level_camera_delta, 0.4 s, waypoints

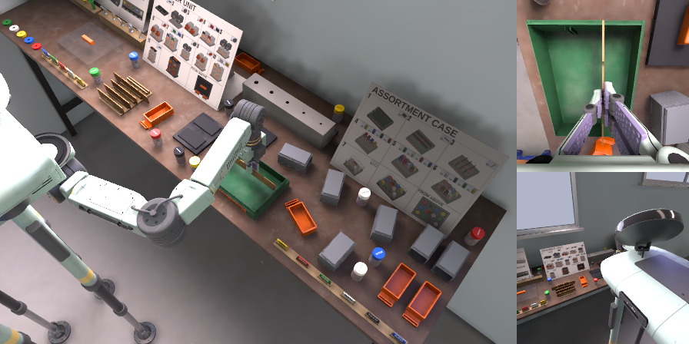R -22 1080 738, 0 100 0, 66 0 75, 2. Base. Camera 1143, 0 83 56, 100 0 0

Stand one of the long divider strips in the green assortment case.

R500508500500502500498 B500500500
